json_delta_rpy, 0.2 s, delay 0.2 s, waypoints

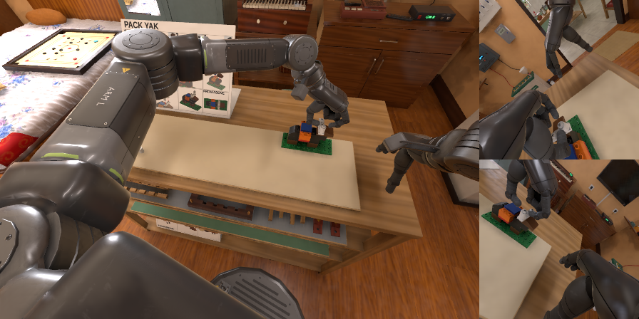R 501 -139 111, 0 0 -100, 97 24 0, 96, tips 15 -12 123, 21 106 124, 4 106 125, -13 107 122, -28 104 102. L 564 32 119, 4 -3 -100, -24 97 -3, 11, tips 18 -28 106, 17 -65 108, 7 -43 69, -10 -41 60, -22 -40 55. Base. Head 28 50. Camera 99 35 532, 51 30 -81, 47 -88 -4

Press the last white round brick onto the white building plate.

{"right": {"position": {"x": -0.3, "y": -0.5, "z": 0.2}, "rotation": {"roll": 0.0, "pitch": -0.2, "yaw": -0.4}, "thumb": {"thumb_x": 0.0, "thumb_y": 0.1, "thumb_z": 0.0}}, "left": {"position": {"x": -42.2, "y": 83.2, "z": 10.7}, "rotation": {"roll": 0.6, "pitch": 0.6, "yaw": -7.0}, "grip": 0.13, "thumb": {"thumb_x": -0.1, "thumb_y": 0.5, "thumb_z": 0.0}, "index": {"index_x": 0.1, "index_y": -1.2, "index_z": 0.0}, "middle": {"middle_x": 0.0, "middle_y": -0.5, "middle_z": 4.1}, "ring": {"ring_x": 0.0, "ring_y": 0.0, "ring_z": 4.0}, "little": {"little_x": 0.4, "little_y": 0.5, "little_z": 3.6}}, "base": {"forward": -0.3, "left": -0.2, "turn_left": 0.0}, "head": {"pan": -0.1, "tilt": -0.8}}
